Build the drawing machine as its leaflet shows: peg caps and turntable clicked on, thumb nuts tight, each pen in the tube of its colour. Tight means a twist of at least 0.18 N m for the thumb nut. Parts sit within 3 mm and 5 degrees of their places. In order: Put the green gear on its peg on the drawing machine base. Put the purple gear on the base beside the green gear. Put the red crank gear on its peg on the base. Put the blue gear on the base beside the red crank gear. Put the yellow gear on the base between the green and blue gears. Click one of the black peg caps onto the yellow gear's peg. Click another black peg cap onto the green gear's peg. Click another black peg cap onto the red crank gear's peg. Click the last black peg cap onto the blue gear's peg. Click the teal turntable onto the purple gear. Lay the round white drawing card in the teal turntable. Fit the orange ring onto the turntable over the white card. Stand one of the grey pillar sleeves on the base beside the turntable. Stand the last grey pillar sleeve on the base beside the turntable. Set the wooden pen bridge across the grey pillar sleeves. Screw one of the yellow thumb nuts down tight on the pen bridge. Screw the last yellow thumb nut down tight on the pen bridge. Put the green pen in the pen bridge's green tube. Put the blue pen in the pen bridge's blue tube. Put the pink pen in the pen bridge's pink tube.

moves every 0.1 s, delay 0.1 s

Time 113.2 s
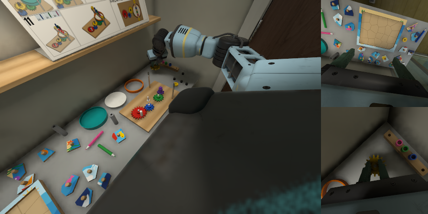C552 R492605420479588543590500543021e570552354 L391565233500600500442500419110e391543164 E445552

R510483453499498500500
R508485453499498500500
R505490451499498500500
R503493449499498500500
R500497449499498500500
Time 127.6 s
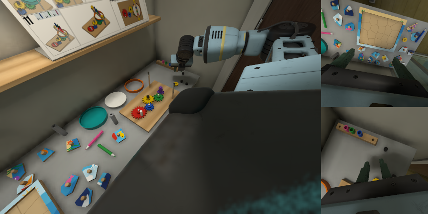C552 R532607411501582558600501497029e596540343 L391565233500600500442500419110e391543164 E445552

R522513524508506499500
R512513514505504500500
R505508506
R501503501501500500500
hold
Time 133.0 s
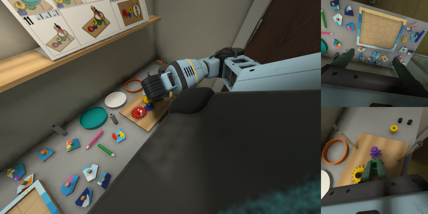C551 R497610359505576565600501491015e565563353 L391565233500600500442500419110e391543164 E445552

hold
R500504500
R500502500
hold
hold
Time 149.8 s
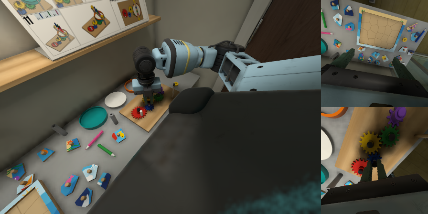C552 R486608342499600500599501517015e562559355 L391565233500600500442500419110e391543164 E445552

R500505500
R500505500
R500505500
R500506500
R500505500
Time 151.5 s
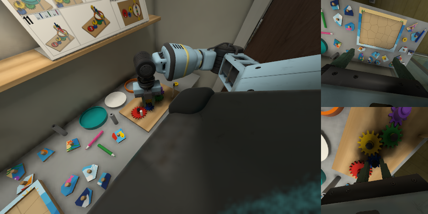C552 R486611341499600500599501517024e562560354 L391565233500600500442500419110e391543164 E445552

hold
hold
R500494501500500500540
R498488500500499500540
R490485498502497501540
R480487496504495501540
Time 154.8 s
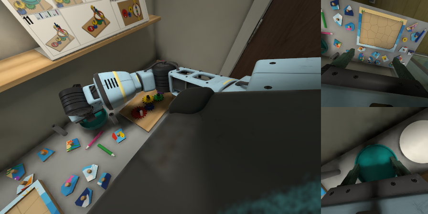C552 R418616329469588536577501564096e505569340 L391565233500600500442500419110e391543164 E445552

hold
hold
hold
hold
hold
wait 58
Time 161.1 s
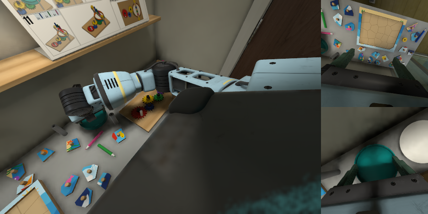C552 R418616329469588536577501564099e505569340 L391565233500600500442500419110e391543164 E445552

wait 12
R500496500
R500491498
R504481492500502500500e497489502
R509473484500503500500
R514469474500504500500
R518470467500506500500
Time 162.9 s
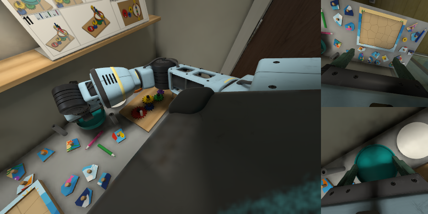C552 R421605322470588537579502561099e504565341 L391565233500600500442500419110e391543164 E445552

R520471467500507500500
R522473473500507499500e492480500
R526481490500506499500e502471509
R531489507500506500500e516470517
R536497522500507500500e529478522
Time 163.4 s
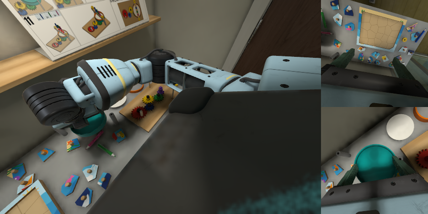C551 R433594313474588540585501552099e504554344 L391565233500600500442500419110e391543164 E445552

R539501532500507499500e538489523
R540503536499507499500e545498522
R540503536499506500500e547499518
R540503536500506500500
R540503536500506499500
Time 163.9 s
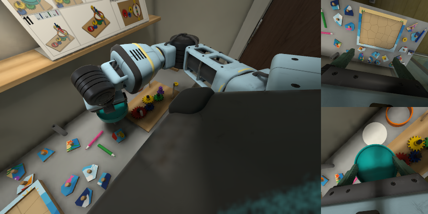C552 R456595332479588543592502540099e528551355 L391565233500600500442500419110e391543164 E445552

R539502536500507499500
R539503536500507500500
R540503535500506500500
R540503536500506500500
R539503535500507500500
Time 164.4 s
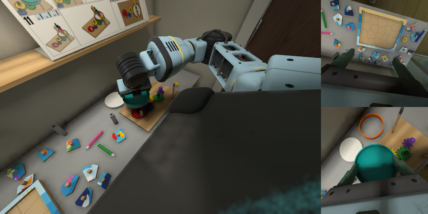C552 R478597351485588545596502529099e557550357 L391565233500600500442500419110e391543164 E445552

R539502535500507500500
R539502535501506499500
R537504533501505499500
R528506525500504500500
R519507516500503500500
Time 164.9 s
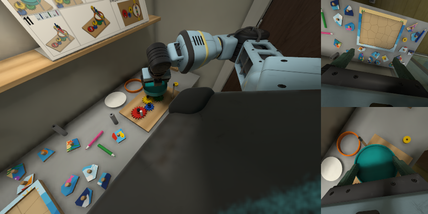C552 R497599368490588547598501519099e579546351 L391565233500600500442500419110e391543164 E445552

R509505508500502500500
hold
hold
hold
hold
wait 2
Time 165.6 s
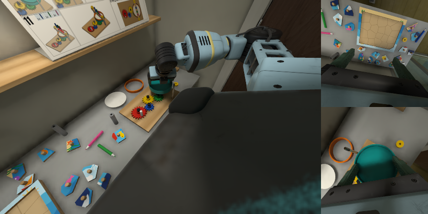C552 R500600370491588547599501517099e581546351 L391565233500600500442500419110e391543164 E445552

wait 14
R500502500
R499504499501500499500
R499505499
R500505500
R501504500
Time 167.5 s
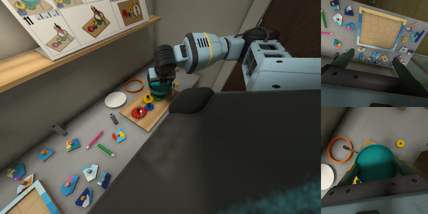C552 R500602370491588548599500517099e580547351 L391565233500600500442500419110e391543164 E445552

R500504500
R500504500
R500504500
R500504500
R500505500
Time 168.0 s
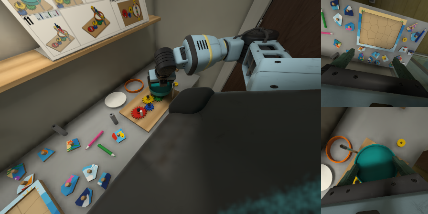C551 R500604370491587548599501517099e580547351 L391565233500600500442500419110e391543164 E445552

R500505500
R500504500
R500503500
R500502500
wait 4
R500502500500500500490
hold
hold
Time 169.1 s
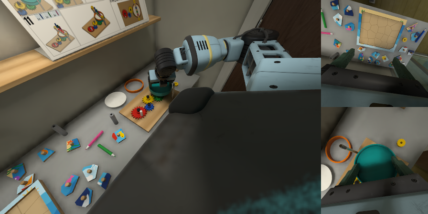C552 R500604370491587548599501517089e580547351 L391565233500600500442500419110e391543164 E445552

hold
hold
hold
R500492500
R500485500
R500488500
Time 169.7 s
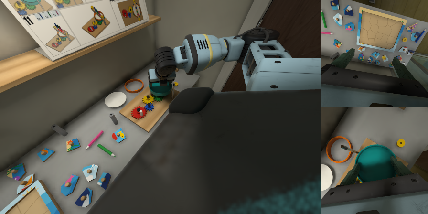C552 R500600370491587548599501517089e581547351 L391565233500600500442500419110e391543164 E445552

hold
hold
hold
R489500497500496500521
R476500493499491500500
R464500489499486500500
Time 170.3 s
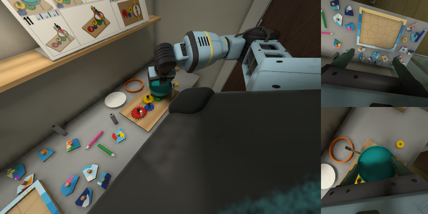C552 R496600369489587547598501521103e577547352 L391565233500600500442500419110e391543164 E445552

R458501487500484500500e469504509
R454501486500483500500
R453500486500482500500
R454500486500482500500
R455500486500482500500
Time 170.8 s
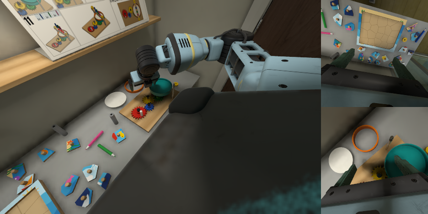C552 R470600362475588541585500553110e559550356 L391565233500600500442500419110e391543164 E445552

R455504485499482500500
R458510485499483500500
R460517486500483500500
R465522488500484501500
R475522491500488501500
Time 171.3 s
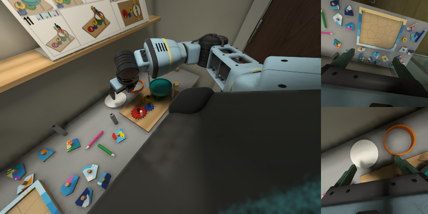C552 R448607354463588530563500577110e542555356 L391565233500600500442500419110e391543164 E445552

R486519495500493500500e489506498
R494511498e494502499
hold
hold
hold
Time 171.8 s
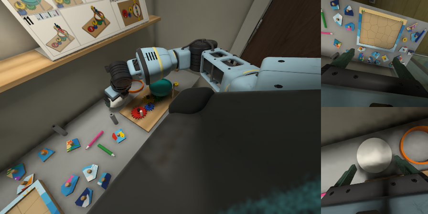C552 R444612353462588527559500581110e539557356 L391565233500600500442500419110e391543164 E445552

R500508500500499500500
R501516499
R501518498
R500514500500500501500
R498508502
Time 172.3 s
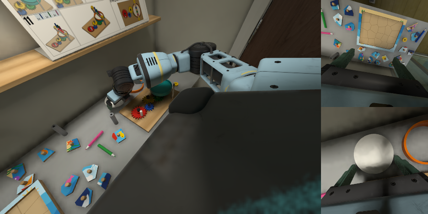C552 R444618353461588527558501582110e539560355 L391565233500600500442500419110e391543164 E445552

R496503503
hold
hold
hold
R499499501
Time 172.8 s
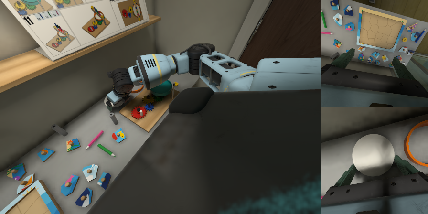C552 R443619353461588527558501582110e539560355 L391565233500600500442500419110e391543164 E445552

R498499502
hold
hold
hold
R500501500500500500493
hold
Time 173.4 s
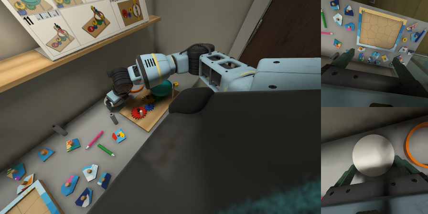C552 R442619354461588527558501582109e538560355 L391565233500600500442500419110e391543164 E445552

hold
R500500500
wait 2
R500496500
R501491500
R509483498500500499500
R519478494499500498500
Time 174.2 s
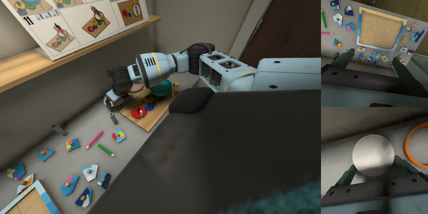C552 R444615353461588527558500582109e540559355 L391565233500600500442500419110e391543164 E445552

R531475491498500497500
R540475488497500496500
R544476487496500495500
R545477487496500495500e533483500
R544479490497500495500e533484498
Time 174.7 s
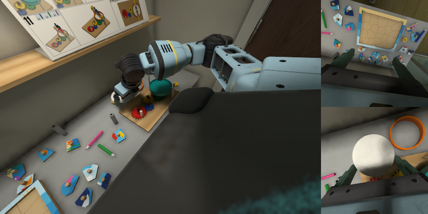C552 R462603348466591523558501582109e556551357 L391565233500600500442500419110e391543164 E445552

R543481494497500495500e535486496
R542486503496499495500
R541491514496500495500
R540495524496500495500
R539499530497500495500
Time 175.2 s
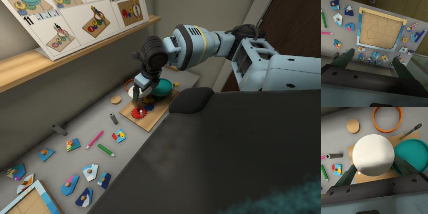C552 R487595351475595517557501582109e577545352 L391565233500600500442500419110e391543164 E445552

R538501532497500495500
R536502531497500496500
R528504524498500497500
R518506516499500498500
R509505508500500498500
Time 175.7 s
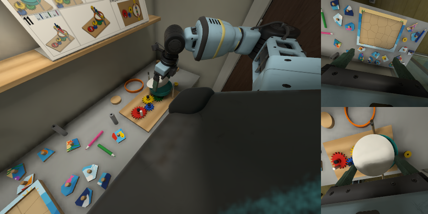C552 R504597365481597512557501582109e590542346 L391565233500600500442500419110e391543164 E445552

hold
hold
hold
R499503500
R499507499
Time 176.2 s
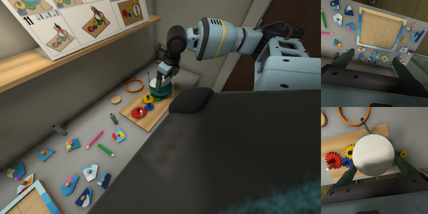C552 R505597365482598513557500582109e590542346 L391565233500600500442500419110e391543164 E445552

R499509499500500501500
R500508500
R501507500
R500505500
hold
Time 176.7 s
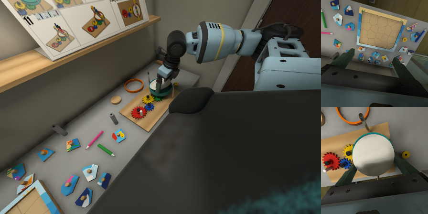C552 R504602365481597513557500582109e590543346 L391565233500600500442500419110e391543164 E445552

R500501500
hold
hold
R500500500500500500514
hold
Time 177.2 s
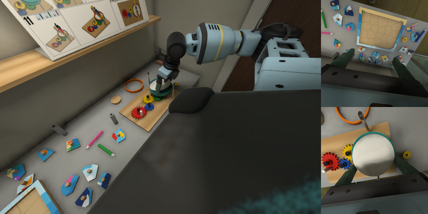C552 R504602365481597513557500582110e590543346 L391565233500600500442500419110e391543164 E445552

hold
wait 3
R500499500497500495500
R500499500494500491500
R499499499493500490500
R500499499493500490500
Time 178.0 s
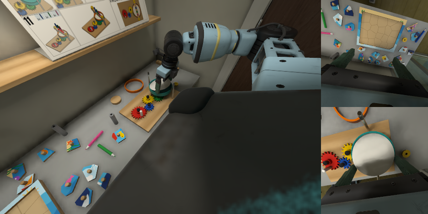C552 R504602365491599506557500582110e585544349 L391565233500600500442500419110e391543164 E445552

R500499500493500490500
R500499500493500490500
hold
R500500500499500498500
hold
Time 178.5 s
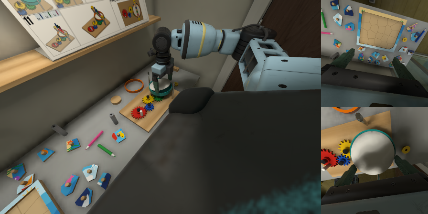C552 R505601365504600496557500582110e578546352 L391565233500600500442500419110e391543164 E445552

hold
hold
R500499500497500496500e492499503
R500499500494500491500
R499499500493500489500
